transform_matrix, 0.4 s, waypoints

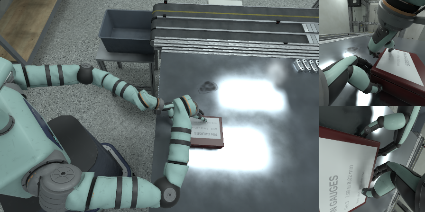R 614 -319 53, 43 -66 -62, 37 75 -55, 31, tips 13 17 105, 18 61 106, 4 61 105. L 546 -254 21, 0 -77 -64, -100 -1 0, 38, tips 12 -13 105, 17 -67 106, 3 -59 106. Camera 251 -445 824, 29 34 -89, 75 -66 0
right matrix: -0.825 0.368 0.430 0.614 -0.010 0.751 -0.660 -0.319 -0.566 -0.549 -0.616 0.053; gripper: 0.031; thumb: 0.013 0.017 0.105; index: 0.018 0.061 0.106; middle: 0.004 0.061 0.105
left matrix: 0.006 -1.000 0.005 0.546 -0.643 -0.007 -0.766 -0.254 0.766 0.001 -0.643 0.021; gripper: 0.038; thumb: 0.012 -0.013 0.105; index: 0.017 -0.067 0.106; middle: 0.003 -0.059 0.106

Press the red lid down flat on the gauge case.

right matrix: -0.829 0.363 0.425 0.614 -0.012 0.749 -0.663 -0.319 -0.559 -0.554 -0.617 0.051; index: 0.018 0.062 0.106; middle: 0.003 0.062 0.105
left matrix: 0.006 -1.000 0.005 0.546 -0.643 -0.007 -0.766 -0.255 0.766 0.002 -0.643 0.021; gripper: 0.034; thumb: 0.013 -0.014 0.105; middle: 0.003 -0.057 0.105
